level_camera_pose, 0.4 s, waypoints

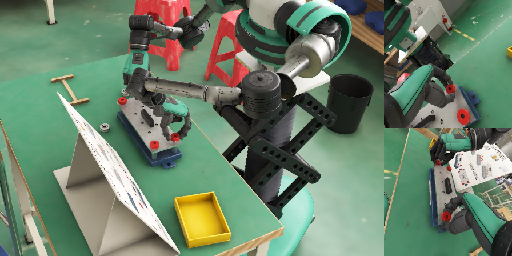R -114 971 1391, 0 100 0, -7 0 -100, 18, tips 14 29 125, 24 61 126, 6 63 125, -10 40 61, -21 40 55. L 0 971 1185, 0 100 0, -92 0 -40, 19, tips 15 -27 124, 24 -62 125, 6 -61 125, -10 -40 64, -21 -39 57. Base. Camera 1053, 3 62 78, 100 -5 0
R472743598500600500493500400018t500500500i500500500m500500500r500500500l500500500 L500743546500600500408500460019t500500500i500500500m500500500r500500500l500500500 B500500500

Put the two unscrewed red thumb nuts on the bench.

R472742598500600500560500420004t504520494i499490497m500492497r500501496l500501497 L500742547500600500455500411004t502481494i498511496m500509496r500500496l500500498
